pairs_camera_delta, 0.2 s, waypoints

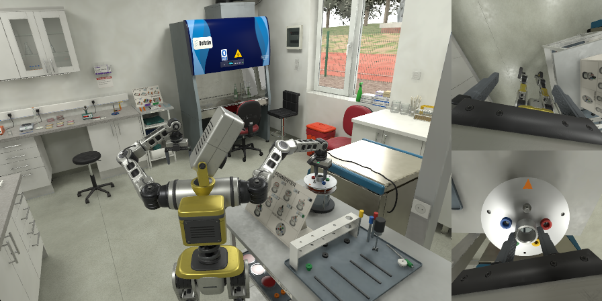R 551 148 1625, 16 87 47, -70 -23 67, 42. L -251 59 1529, 7 92 39, 100 -6 -3, 110. Base. Camera 1004, -7 -92 -39

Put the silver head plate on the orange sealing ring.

R: position x=+1 y=+10 z=+3 rotation rx=+0.0 ry=+0.1 rz=+0.1 grip=-10 | L: position x=-1 y=+0 z=+0 | base forward=+0 left=+0 turn_left=+0.0
